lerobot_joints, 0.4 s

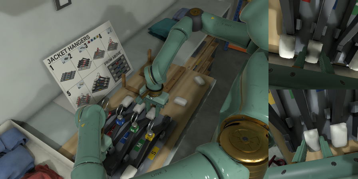R joints 104 9 -112 101 114 -81 24, 414 6 69, 0 0 -100, 100 1 0, 33. L joints 90 56 -95 104 111 -95 -12, 480 291 69, 0 0 -100, -100 0 0, 33. Torso joints 289. Base. Camera 132 580 807, 40 -60 -69, -84 -54 -1
{"right_j1.pos": 103.9, "right_j2.pos": 8.8, "right_j3.pos": -111.6, "right_j4.pos": 101.1, "right_j5.pos": 113.7, "right_j6.pos": -81.1, "right_j7.pos": 24.1, "right_grip.pos": 30, "left_j1.pos": 90.1, "left_j2.pos": 56.3, "left_j3.pos": -94.5, "left_j4.pos": 104.4, "left_j5.pos": 110.6, "left_j6.pos": -95.3, "left_j7.pos": -12.4, "left_grip.pos": 30, "t1.pos": 289.1, "forward.pos": 0.0, "left.pos": 0.0, "turn_left.pos": 0.0}

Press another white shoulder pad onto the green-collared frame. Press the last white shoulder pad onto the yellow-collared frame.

{"right_j1.pos": 104.0, "right_j2.pos": 8.8, "right_j3.pos": -111.6, "right_j4.pos": 101.2, "right_j5.pos": 113.8, "right_j6.pos": -81.1, "right_j7.pos": 24.2, "right_grip.pos": 43, "left_j1.pos": 90.1, "left_j2.pos": 56.4, "left_j3.pos": -94.5, "left_j4.pos": 104.5, "left_j5.pos": 110.6, "left_j6.pos": -95.3, "left_j7.pos": -12.3, "left_grip.pos": 43, "t1.pos": 289.2, "forward.pos": 0.2, "left.pos": 0.1, "turn_left.pos": 0.0}
